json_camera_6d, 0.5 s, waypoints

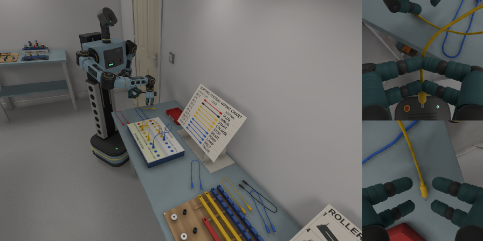R -257 -129 1560, -9 81 58, -2 -59 81, 22, tips 19 -19 109, 19 19 109, -19 19 109, -19 -19 109. L -369 -189 1600, 52 85 12, -54 44 -72, 0, tips 19 4 108, 19 -6 108, -19 -7 108, -19 6 108. Base. Camera 862, 9 -81 -58
{"right": {"position": [-0.257, -0.129, 1.560], "rotation": [-0.996, -0.059, -0.065, -0.018, -0.586, 0.810], "gripper": 0.022, "thumb": [0.019, -0.019, 0.109], "index": [0.019, 0.019, 0.109], "middle": [-0.019, 0.019, 0.109], "ring": [-0.019, -0.019, 0.109]}, "left": {"position": [-0.369, -0.189, 1.600], "rotation": [0.663, -0.307, -0.683, -0.539, 0.438, -0.720], "gripper": 0.000, "thumb": [0.019, 0.004, 0.108], "index": [0.019, -0.006, 0.108], "middle": [-0.019, -0.007, 0.108], "ring": [-0.019, 0.006, 0.108]}, "base": [0.000, 0.000, 0.000]}

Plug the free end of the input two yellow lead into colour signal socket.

{"right": {"position": [-0.260, -0.121, 1.567], "rotation": [-0.996, -0.059, -0.069, -0.021, -0.587, 0.810], "gripper": 0.022, "thumb": [0.019, -0.019, 0.109], "index": [0.019, 0.019, 0.109], "middle": [-0.019, 0.019, 0.109], "ring": [-0.019, -0.019, 0.109]}, "left": {"position": [-0.367, -0.193, 1.606], "rotation": [0.664, -0.307, -0.682, -0.528, 0.454, -0.718], "gripper": 0.000, "thumb": [0.019, -0.002, 0.103], "index": [0.019, 0.004, 0.101], "middle": [-0.019, 0.001, 0.102], "ring": [-0.019, -0.002, 0.102]}, "base": [0.000, 0.000, 0.000]}
